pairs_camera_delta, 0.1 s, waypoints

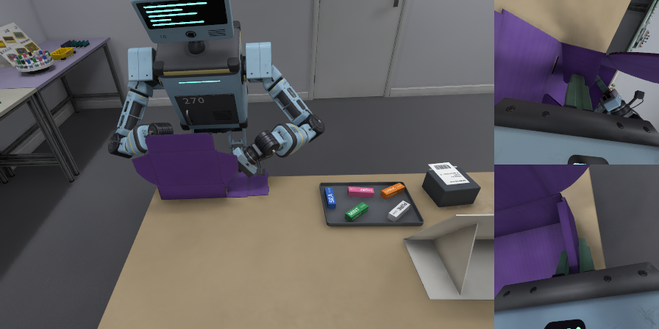R -315 84 1195, 3 99 14, -100 3 4, 9. L -85 54 1162, -76 63 18, -59 -54 -60, 0. Base. Camera 782, -6 -80 -60

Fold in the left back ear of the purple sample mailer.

R: position x=+0 y=+3 z=+2 rotation rx=-0.4 ry=-0.5 rz=+0.9 grip=-9 | L: position x=+42 y=-7 z=+5 rotation rx=+0.1 ry=+0.0 rz=+0.1 | base forward=+0 left=+0 turn_left=+0.0
